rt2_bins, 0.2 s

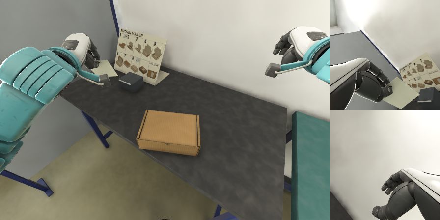R 527 -285 1202, 60 -16 -79, 76 -21 62, 43, tips 15 18 125, 21 76 125, 4 76 125. L 524 251 1182, 65 14 -74, -72 -17 -67, 0, tips 15 -41 123, 21 -51 124, 5 -53 125. Base. Head 4 46. Camera 144 6 1375, 69 5 -72, 7 -100 0

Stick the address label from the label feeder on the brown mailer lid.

0 128 128 128 128 128 128 140 128 128 128 128 128 128 128 128 128 129 96 106 130 108 119 255 128 128 128 128 128 128 128 128 128 128 128 128 128 128
